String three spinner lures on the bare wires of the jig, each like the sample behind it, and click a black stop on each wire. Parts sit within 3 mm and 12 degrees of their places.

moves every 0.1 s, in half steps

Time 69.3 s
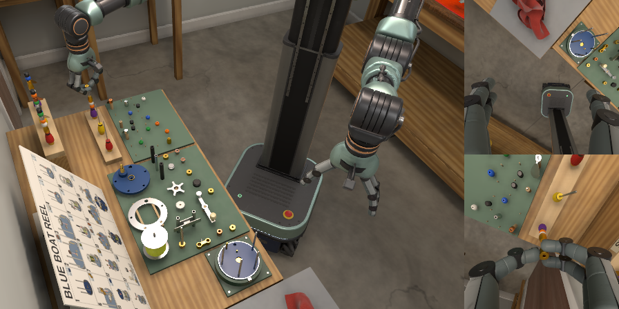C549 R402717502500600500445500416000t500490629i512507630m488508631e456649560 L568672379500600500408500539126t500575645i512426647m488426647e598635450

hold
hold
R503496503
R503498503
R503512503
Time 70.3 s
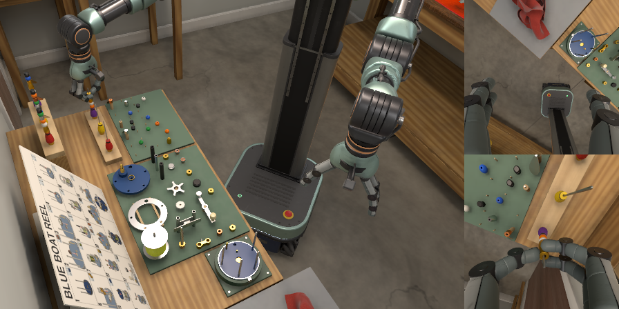C549 R402724502500600500445500416000t500490629i512507631m488508631e458651557 L568672379500600500408500539126t500575645i512426647m488426647e598635450

Rt500498500i500502500m500502500
Rt500496500i500504500m500503500
Rt500495500i500505500m500504500
Rt500494500i500509500m500508500
Rt500496500i500506500
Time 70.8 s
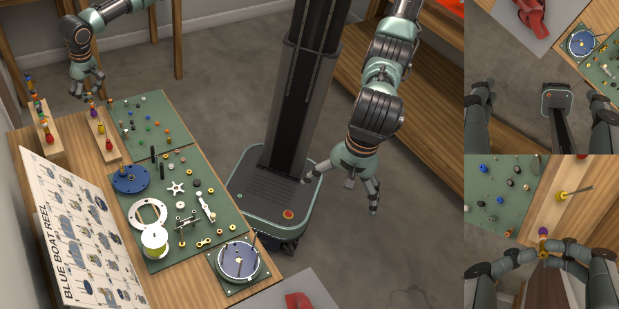C549 R402724502500600500445500416011t500484629i512513630m488513631e458651558 L568672379500600500408500539126t500575645i512426647m488426647e598635450

Rm500504500
hold
hold
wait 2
R508474497
R518454492
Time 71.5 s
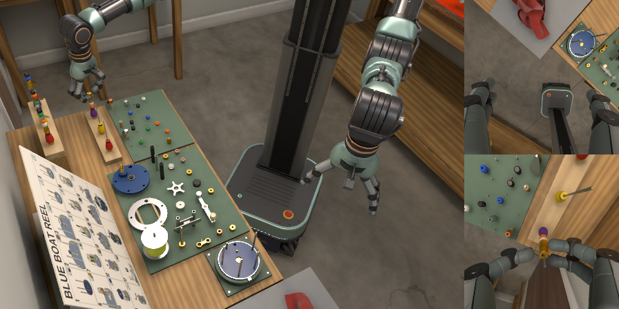C549 R403722502500600500445500416018t500482629i512516631m488517631e458651558 L568672379500600500408500539126t500575645i512426647m488426647e598635450

R542450476
R569462460498498499500
R590482451498492499500
R600504455500488500500
R605518461500488500500
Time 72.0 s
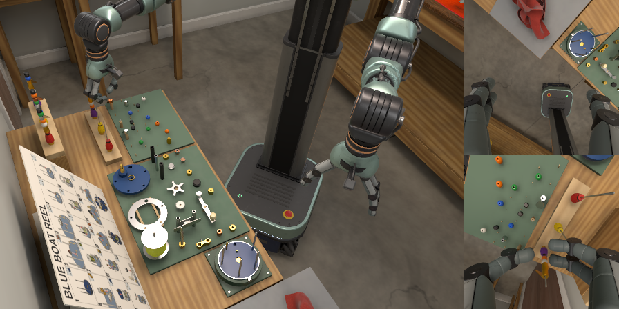C549 R420715492500600500450500414018t500482629i512516631m488517631e463656560 L568672379500600500408500539126t500575645i512426647m488426647e598635450

R610528468500488500500
R607532474500488500500
R610536477500486500500
R606538478500486500500
R605540477500488500500
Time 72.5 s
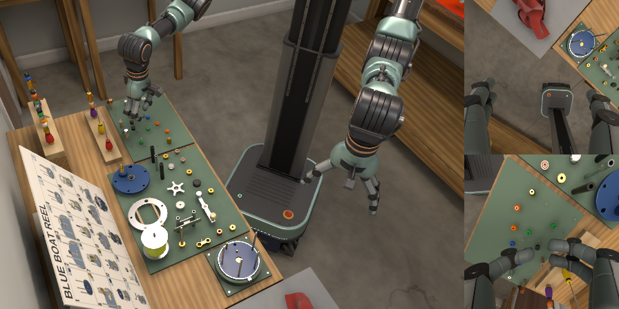C549 R448725484499600500460500408018t500482629i512516631m488517631e482668557 L568672379500600500408500539126t500575645i512426647m488426647e598635450

R598542479501488498500
R581544483500486500500
R556546490500486500500
R528540495500488500500
R510524501
